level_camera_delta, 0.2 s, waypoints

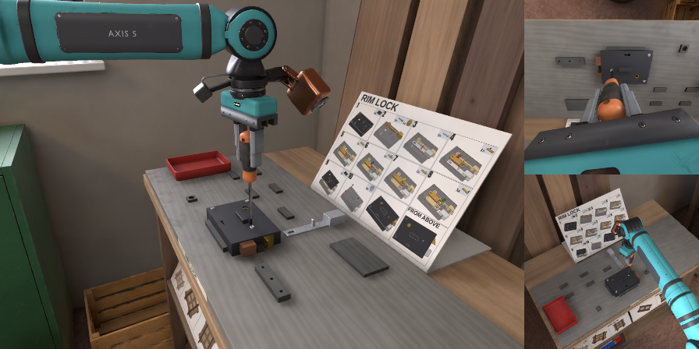R -25 265 674, 0 100 1, -63 -1 78, 33. Camera 478, 0 41 91, 100 0 0

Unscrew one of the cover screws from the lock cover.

R500499503499564500490
